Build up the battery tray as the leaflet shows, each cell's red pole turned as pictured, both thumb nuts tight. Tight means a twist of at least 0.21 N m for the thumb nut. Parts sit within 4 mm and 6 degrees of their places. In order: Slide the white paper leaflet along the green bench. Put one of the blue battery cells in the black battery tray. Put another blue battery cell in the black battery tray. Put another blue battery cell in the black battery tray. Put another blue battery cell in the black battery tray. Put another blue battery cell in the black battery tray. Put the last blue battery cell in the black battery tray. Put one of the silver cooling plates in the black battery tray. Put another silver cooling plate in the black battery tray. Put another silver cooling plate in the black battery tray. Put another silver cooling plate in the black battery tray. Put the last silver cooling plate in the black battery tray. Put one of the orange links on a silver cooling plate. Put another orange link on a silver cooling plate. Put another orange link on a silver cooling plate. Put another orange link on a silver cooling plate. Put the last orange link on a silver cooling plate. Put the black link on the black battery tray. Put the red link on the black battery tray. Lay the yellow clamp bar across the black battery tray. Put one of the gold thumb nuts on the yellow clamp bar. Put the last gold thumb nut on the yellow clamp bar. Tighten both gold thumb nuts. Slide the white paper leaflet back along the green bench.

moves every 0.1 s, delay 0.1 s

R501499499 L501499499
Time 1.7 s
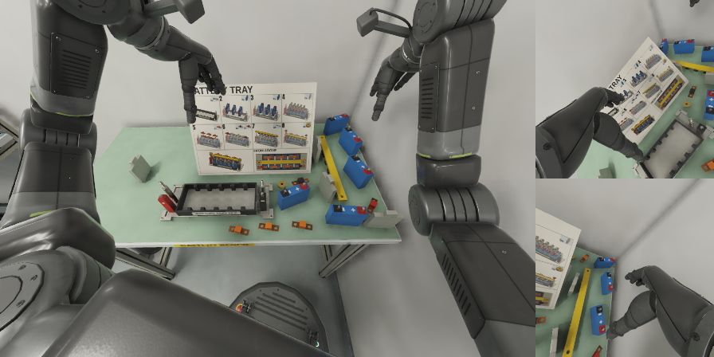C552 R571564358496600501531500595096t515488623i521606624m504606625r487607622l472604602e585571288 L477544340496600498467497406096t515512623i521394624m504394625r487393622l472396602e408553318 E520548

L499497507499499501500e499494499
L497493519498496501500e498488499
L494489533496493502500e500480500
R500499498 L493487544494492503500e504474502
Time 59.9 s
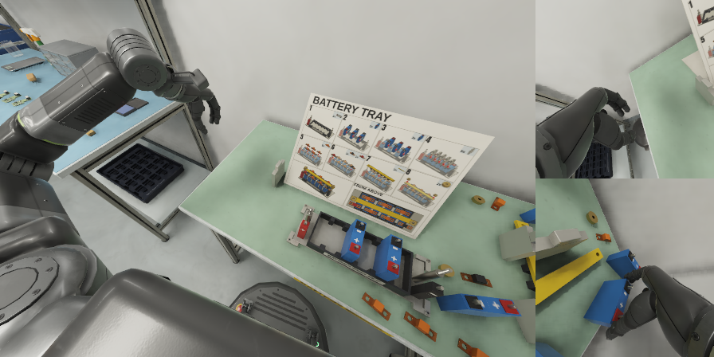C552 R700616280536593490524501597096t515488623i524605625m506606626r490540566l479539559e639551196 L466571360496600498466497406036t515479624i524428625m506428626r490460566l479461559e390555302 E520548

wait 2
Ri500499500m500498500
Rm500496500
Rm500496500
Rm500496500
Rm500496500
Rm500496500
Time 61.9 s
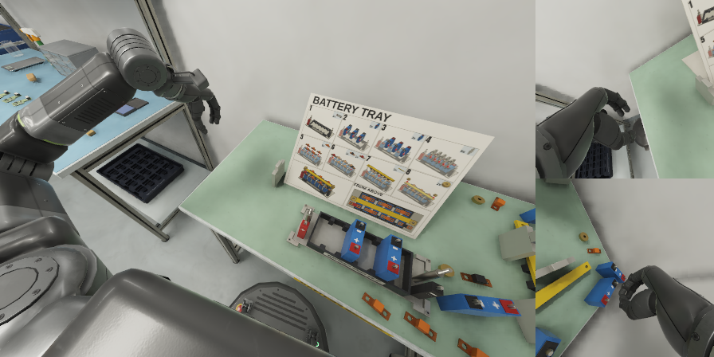C552 R690592281536592486524505597000t517550616i522559622m505557619r491540560l479540554e639549193 L466571360496600498466497406036t515479624i524428625m506428626r490460566l479461559e390555302 E520548

R445491508494501502500t498484508i501522502m501504505
R443496508493501502500t499497502m500497501
R442498507493501502500t500504500i500496500m500495500
R441499507493501502500i500497500m500495500
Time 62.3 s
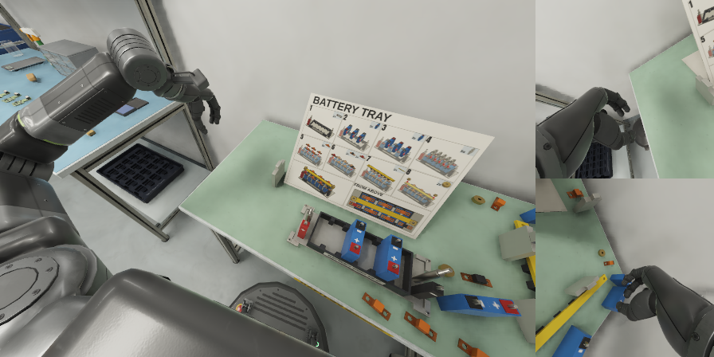C552 R668589283534591478525514596024t515536624i523587626m506563625r490540566l479539560e639549195 L466571360496600498466497406036t515479624i524428625m506428626r490460566l479461559e390555302 E520548

R441500507494501502500t500504500i500497500m500495500e504495521
R442500507494501502500i500496500m500495500e504494524
R442500507495501502500t500503500i500496500m500495500e504492529
R443501507496502502500i500496500m500495500
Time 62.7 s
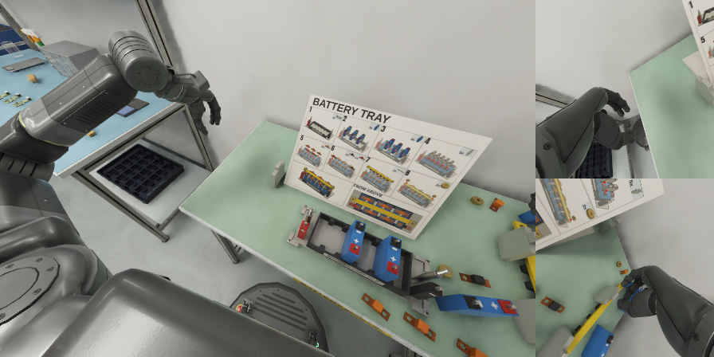C552 R643589286532590470526522594014t515541624i523583626m506558625r490540566l479539560e641548203 L466572360496600498466497406036t515479624i524428625m506428626r490460566l479461559e390555302 E520548

R443500508497502502500i500496500m500495500
R442501508497501502500i500495500m500495500
R443500509497501501500i500495500
R443498510498502501500i500494500
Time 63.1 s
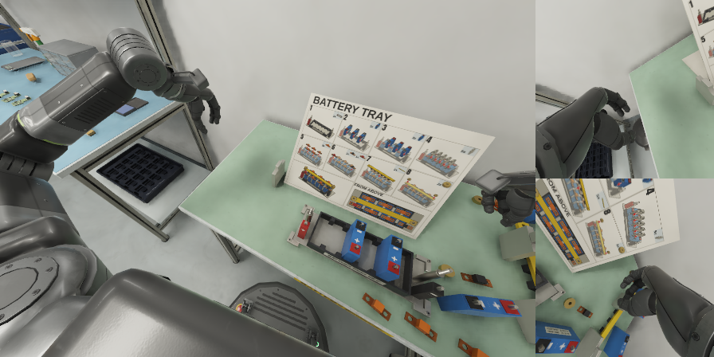C552 R619589288529589465527527592007t515542624i523578626m506552626r490540566l479539560e641545217 L466571360496600498466497406036t515479624i524428625m506428626r490460566l479461559e390555302 E520548

R443497510i500494500e489490552
R442498509500502501500i500494500e484478551
R442499509501502500500t499500500i500494500e478468551 Le500501500
R443500509501502500500i500494500e471462549
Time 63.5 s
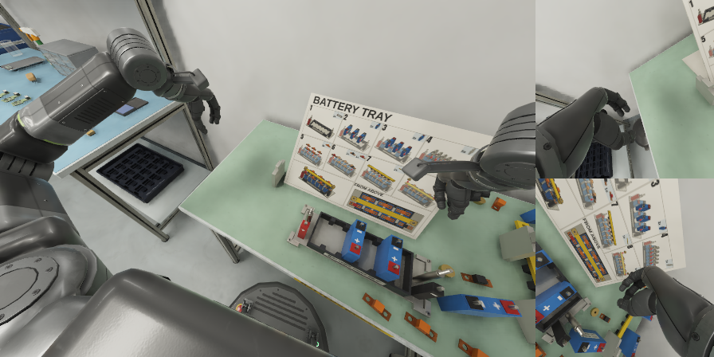C552 R595588293528589464530528591004t515542625i523570626m506551626r490540566l479539560e637540239 L466572360496600498467497406036t515479624i524428625m506428626r490460566l479461559e390555302 E520548

R443500509502503500500i500494500e464460548
R443498509504504499500i500493500e454455546
R443498508506504498500i500493500e448456542
R442499506507505498500i500493500e440458538
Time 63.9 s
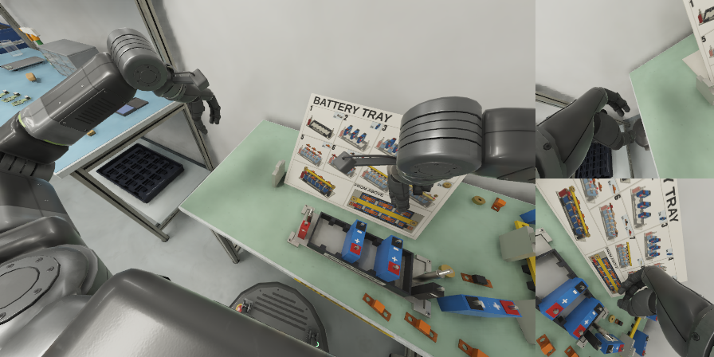C552 R571588297528590467534523591001t515541625i524562626m506551626r490540566l479539560e622523259 L466572360496600498466497406036t515479624i524428625m506428626r490460566l479461559e391555302 E520548

R444500503509506497500i500493499e437467534
R445503501511507495500i500493499e434480534
R451509501511507495500i500494500e437494532
R459517501510506496500t500502499i500496500
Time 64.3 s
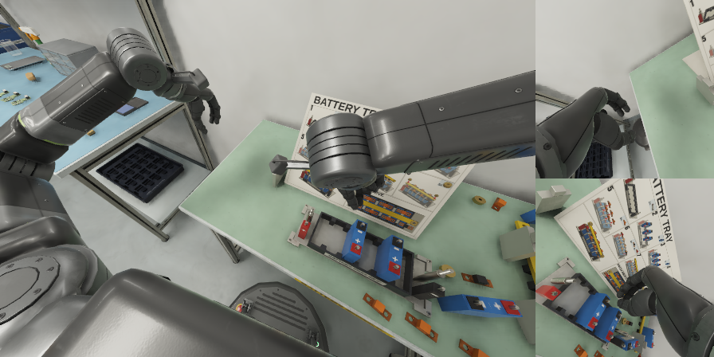C552 R548589300532592476543508590000t515541625i524554625m506551626r490540566l479539560e596509275 L466571360496600498467497406036t515479624i524428625m506428626r490460566l479461559e391555302 E520548

R477526500t502517493i498494497m499492495r500500498l500500498
R493533499t504530486i497488494m498486492r500500497l500500497
R502531500t505538478i496484491m498482488
R502524500t505535479r500500497l501500497
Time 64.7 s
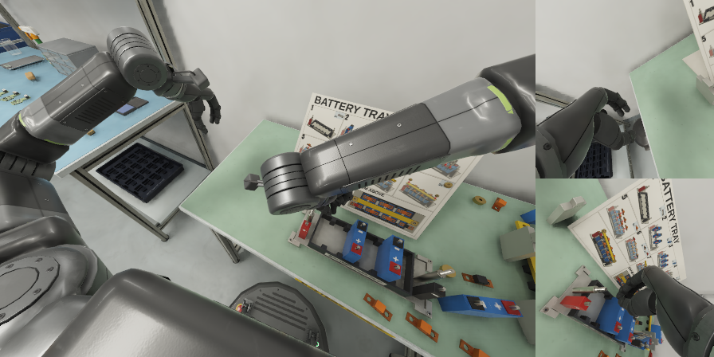C552 R540601301534592481547501588000t516546623i524552625m507550625r491540564l479539558e581513284 L467571360496600498466497406036t515479624i524428625m506428626r490460566l479461559e392555302 E520548

R501515500m497484490r500500497
R500507499t505532480m498484490l501501498e499509504
Rr500500497l500500498e502506502
Rl500500498
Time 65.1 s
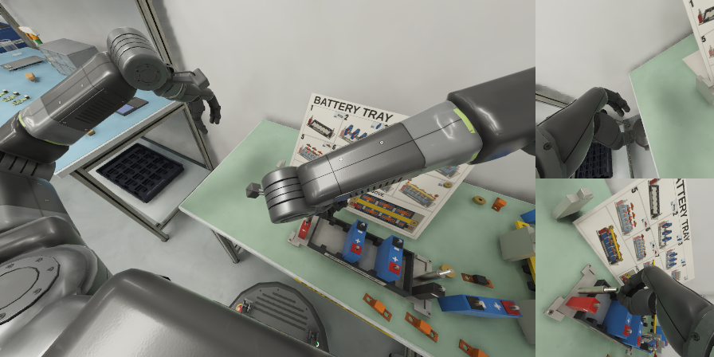C552 R540607301533592481547502588000t515548622i522553625m506548624r491540561l479540555e580519287 L467572360496600498466497406036t515479624i524428625m506428626r490460566l479461559e391555302 E520548

Rr499500497l500500498
Rr499501498l500501498
hold
Rr500501499l500501499
Rr500501499l500501499
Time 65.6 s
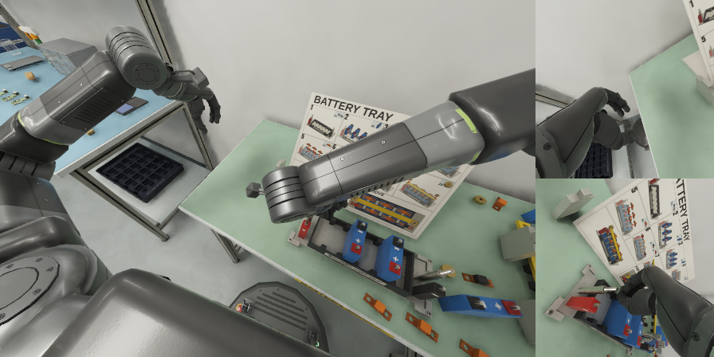C552 R540606301533592481547502588000t515548622i522553625m506548624r490541557l479541552e580519287 L467571359496600498466497406036t515479624i524428625m506428626r490460566l479461559e391555302 E520548

R502499498r500501499
Rr500501499l500501499
Rr500501499
Rr500501499
hold
E493500
E472498
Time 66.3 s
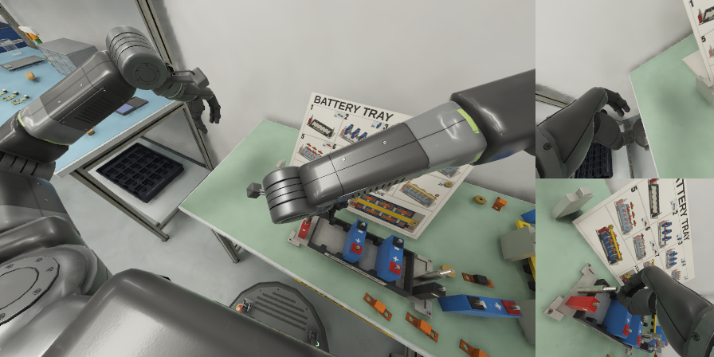C552 R540606301533592481547502588000t515548622i522553625m506548624r490542556l478542551e580519287 L467571359496600498466497406036t515479624i524428625m506428626r490460566l479461559e391555302 E520548

E440497
E407495
E380493
E363492
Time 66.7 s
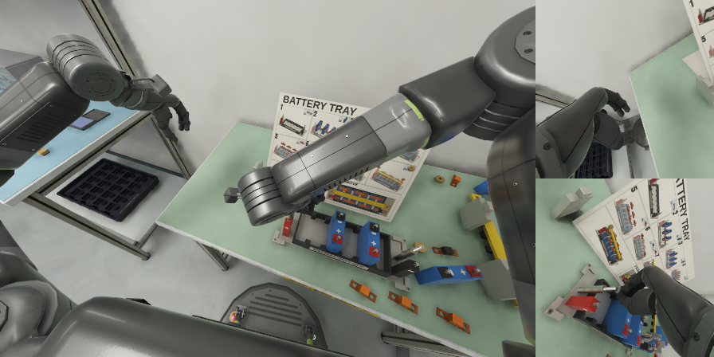C552 R525606306536592488528502596000t515548622i522553625m506548624r490542556l478542551e568519300 L441571348496600497486497401036t515479624i524428625m506428626r490460566l479461559e379555277 E508548

E359492
E367492
E389494
E421496
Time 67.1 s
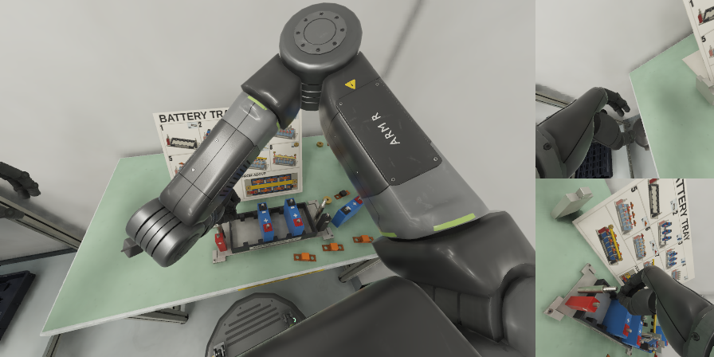C549 R480607303537592510470502595000t515548622i522553625m506548624r490542556l478542551e518519322 L387572292499600496544497410036t515479624i524428625m506428626r490460566l479461559e375555197 E474546

hold
hold
hold
hold
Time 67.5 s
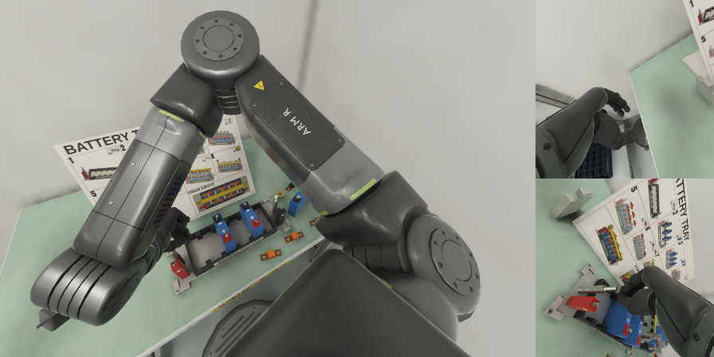C548 R462607294533592520445502584000t515548622i522553625m506548624r490542556l478542551e494520322 L375572257500600495566497425036t515479624i524428625m506428626r490460566l479461559e389556164 E458545

hold
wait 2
R502489501t505530483i497483492m499486491
R502477501t503517491i499491495m500494495r500500503l500500502
R502467501t500496500i499501499m500505500r500499504l501497504
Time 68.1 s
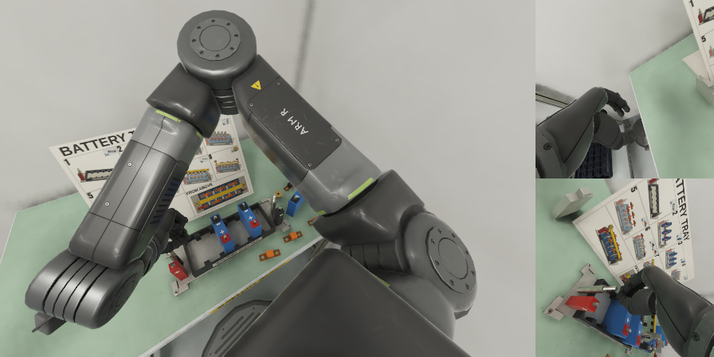C548 R462606293533592520445502583000t516549622i524553625m506548624r490542556l478542551e494519322 L375572256500600495567497426036t515479624i524428625m506428626r490460566l479461559e389556163 E458545

R503465503t498481504i498508501m501515504r500498508l500498506e516473498
R509469515497498498500i499506501r500499504l500499504e529470505
R517476528494496496500t498484505i499502501m501513507l500500502e543480520
R526486540491494494500t498486502i499505500m500511503r500500502l501500502e555496534
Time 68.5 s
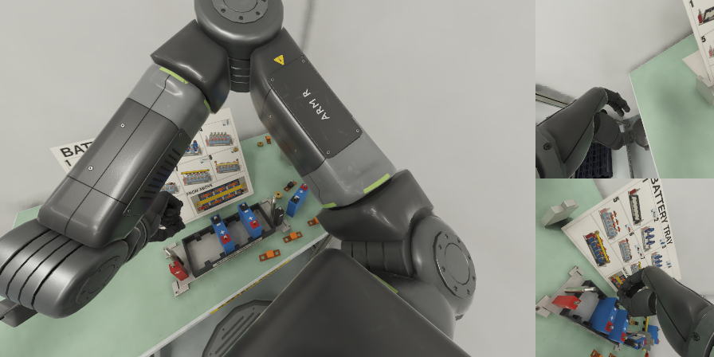C547 R463593296533592519444503583000t517545622i524558625m506552622r490541563l478540556e502509323 L375573257500600496567497426036t515479624i524428625m506428626r490460566l479461559e389556163 E458545

R530494547490493493500t499487500i500510500m500511500
R531499548491493493500t500484500i500515500m500516500
R532500547493494494500t500482500i500517500m500517500r500500502l500500502
R533500546495495496500t500482500i500518500m500518500
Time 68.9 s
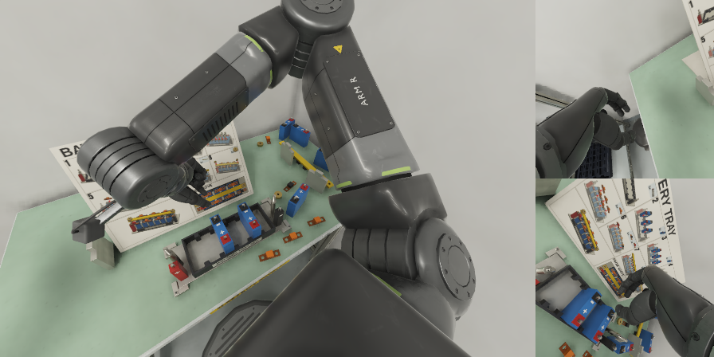C548 R475590313541591510438519576026t515527624i524568625m506568625r490541564l479540558e526511337 L375572257500600495567497426036t515479624i524428625m506428626r490460566l479461559e389556162 E458545

R535500545497496497500t500481500i500518500m500518500e560514513
R537500544498497498500t500481500i500518500m500518500e559514507
R537499543499498498500t500482500i500517500m500518500e558515503
R538499544499498499500t500484499i500515499m500516500e558520499
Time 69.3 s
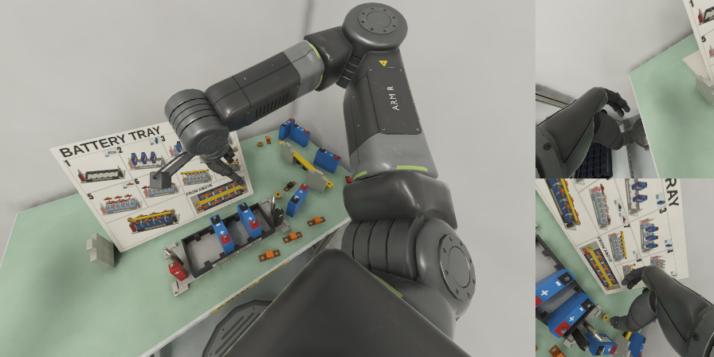C548 R489590331544589507434527570072t515504625i524591626m506590626r490541566l479539560e552517343 L374573256500600495567497426036t515479624i524428625m506428626r490460566l479461559e389556162 E458545

R538499545500498500500i500509498e556522495
R537498546501498500500
R536498546
R536498546502499501500
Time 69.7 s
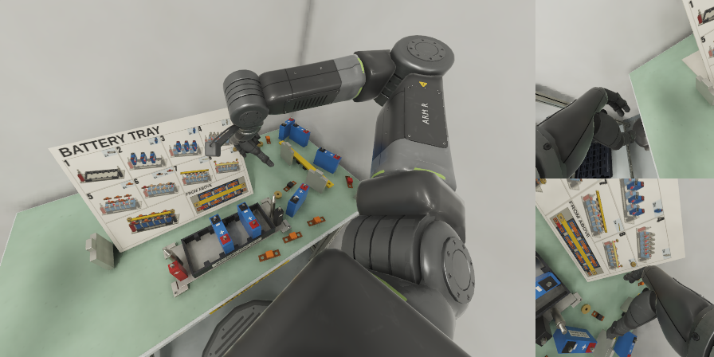C548 R505589350545589508433528568096t515489623i524602625m506606626r490541566l479539560e576526342 L374572256500600496567497426036t515479624i524428625m506428626r490460566l479461559e389556162 E458545

R536498545502498502500
R536498545503498502500
R536497545503499502500
R535498545504499503500
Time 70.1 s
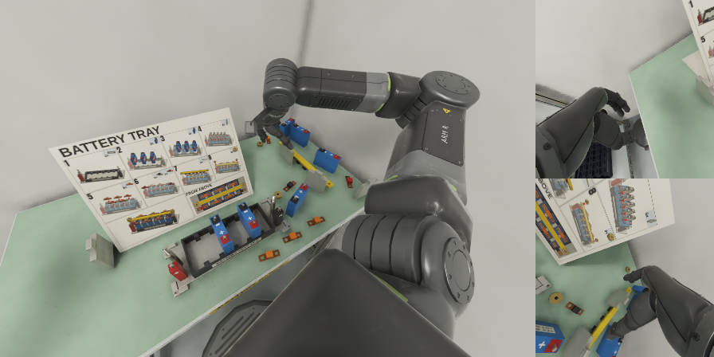C548 R520589370543590511431525567096t515488623i524602626m506606626r490541566l479539560e592537336 L374572256500600495567497426036t515479624i524428625m506428626r490460566l479461559e389556162 E458545

R534499545504499503500
R534499546505499504500
R534499547505499504500
R534501546505499505500
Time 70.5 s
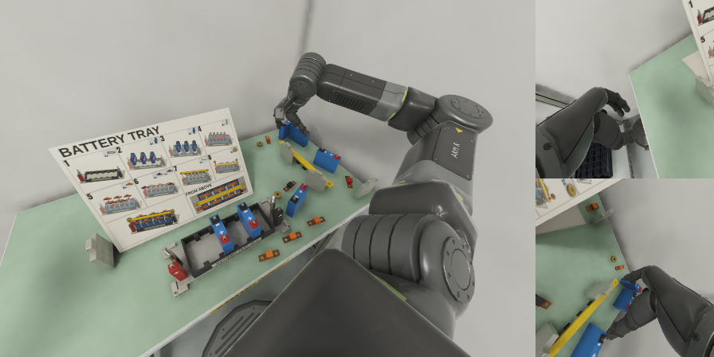C548 R534589389538591516429518568096t515488623i524602626m506606626r490541566l479539560e600545331 L374572256500600495567497426036t515479624i524428625m506428626r490460566l479461559e388556162 E458545

R533501544506499505500
R532500541506499505500
R529500537506499505500
R523499529505499505500
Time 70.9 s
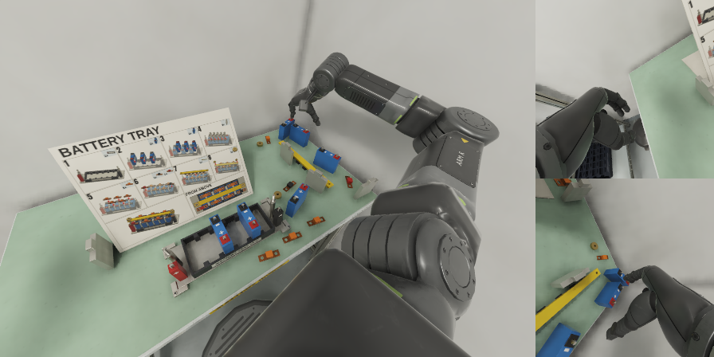C548 R548590409532592522427508568096t515488623i524602626m506606626r490541566l479539560e604549328 L374572256500600495567497426036t515479624i524428625m506428626r490460566l479461559e388556162 E458545

R517499522504499503500
R509499512
hold
hold
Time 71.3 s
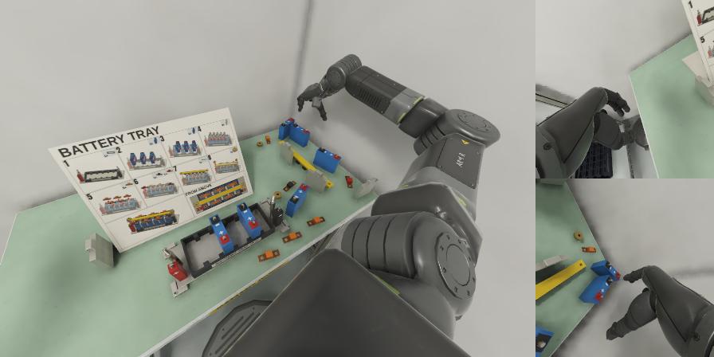C548 R555590419527592527426502567096t515488623i524602626m506606626r490541566l479539560e604549327 L374572256500600495567497426036t515479624i524428625m506428626r490460566l479461559e388556162 E458545

hold
hold
hold
R498499499
R497498499
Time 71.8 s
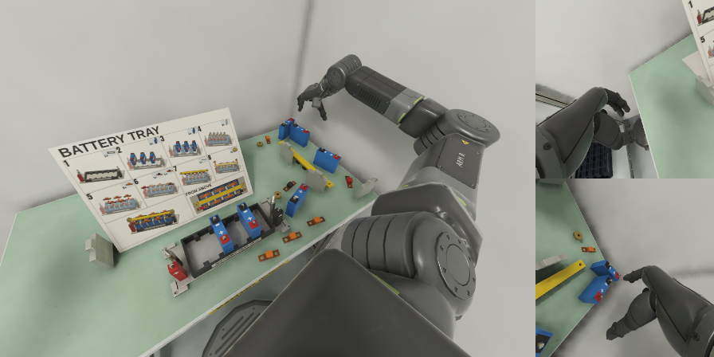C548 R555590419527592528426501567096t515488623i524602626m506606626r490541566l479539560e604549327 L374572256500600495567497426036t515479624i524428625m506428626r490460566l479461559e388556162 E458545

hold
R499499499
hold
hold
hold
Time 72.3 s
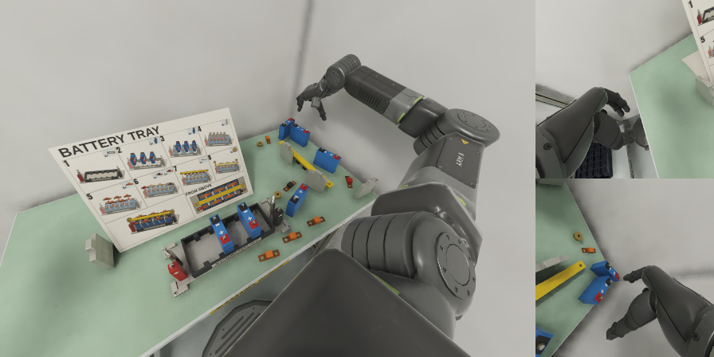C548 R554590419527592528426501567096t515488623i524602626m506606626r490541566l479539560e604549327 L374572256500600495567497426036t515479624i524428625m506428626r490460566l479461559e388556162 E458545

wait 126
R505502489499499501500
R512505478
R520508467498498502500
R525510461497498503500
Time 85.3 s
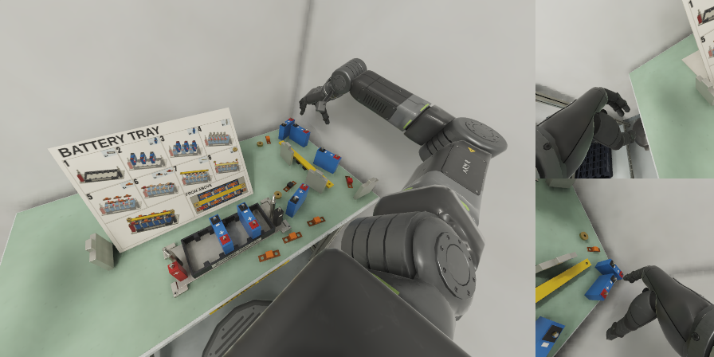C548 R558592413526593527425501566096t515488623i524602626m506606626r490541566l479539560e607552324 L374572256500600495567497426036t515479624i524428625m506428626r490460566l479461559e388556162 E458545

R528512458497498503500
R529514459497497502500e521529461
R525515463497497501500e517527462
R519517468498498501500e512522467
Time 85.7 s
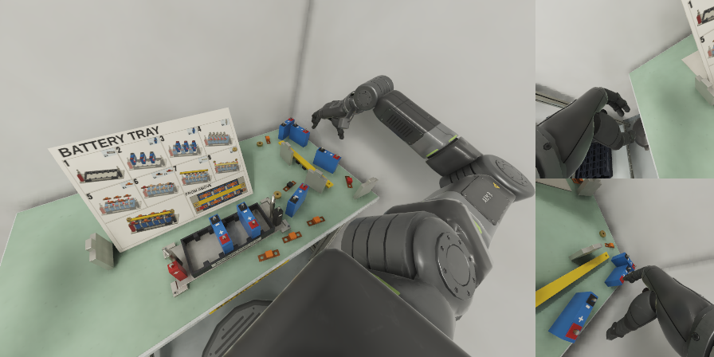C548 R569597396521595525423501563096t515488623i524602626m506606626r490541566l479539560e617563309 L374572256500600495567497426036t515479624i524428625m506428626r490460566l479461559e388556162 E458545

R511517480498499501500e507513478
R504517491
R500512498
R499506500
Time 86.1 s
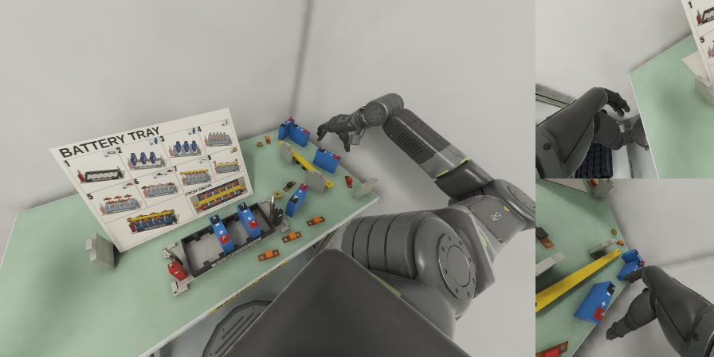C548 R573605388520595523422501562096t515488623i524602626m506606626r490541566l479539560e621570299 L374572256500600495567497426036t515479624i524428625m506428626r490460566l479461559e388556162 E458545

R499501500
hold
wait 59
Rt500508502i500499500m500496500
Rt500514502i500493500m500491500
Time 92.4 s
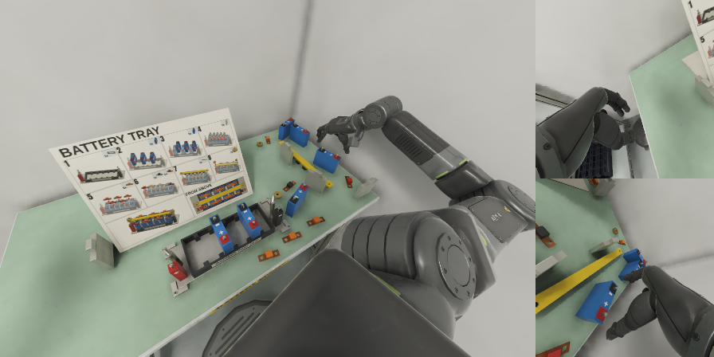C548 R573605388520595523422501562096t515488623i524602626m506606626r490541566l479539560e621570298 L374572256500600495567497426036t515479624i524428625m506428626r490460566l479461559e388556162 E458545

Rt500515501i500492499m500489499
Rm500489500
Rt500501499i500500499m500495500
Rt500501500i500497500m500495500
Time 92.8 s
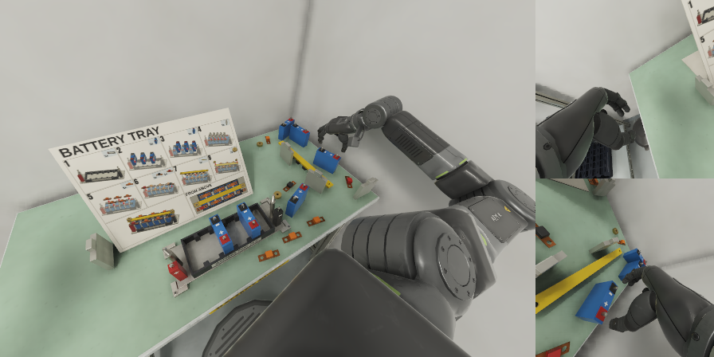C548 R573605388520595523422501562075t515503625i523592625m506595625r490541566l479539560e621570298 L374572256500600495567497426036t515479624i524428625m506428626r490460566l479461559e388556162 E458545

Ri500499500m500501500
Rt500496500i500503500m500505500
Rt500488499i500508500m500512500
Rt500485499i500514499m500513500
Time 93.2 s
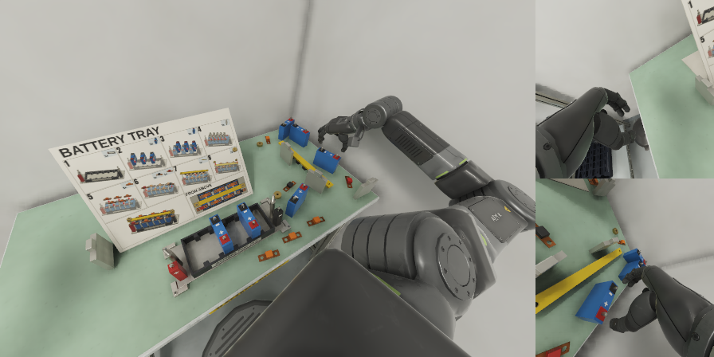C548 R573605388520595523422501562078t515502625i523594625m506595626r490541566l479539560e621570298 L374572256500600495567497426036t515479624i524428625m506428626r490460566l479461559e388556162 E458545

Ri500510499
Rt500494499
hold
hold
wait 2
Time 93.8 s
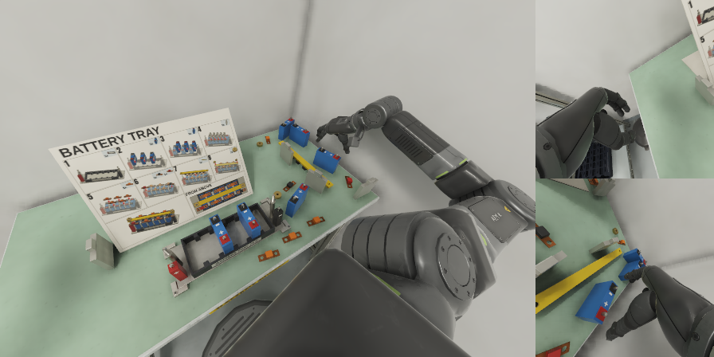C548 R573605388520595523422501562096t515487623i524606624m506606626r490541566l479539560e621570298 L374572256500600495567497426036t515479624i524428625m506428626r490460566l479461559e388556162 E458545

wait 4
R499500501
hold
hold
R499508500
R498517500
R498523500
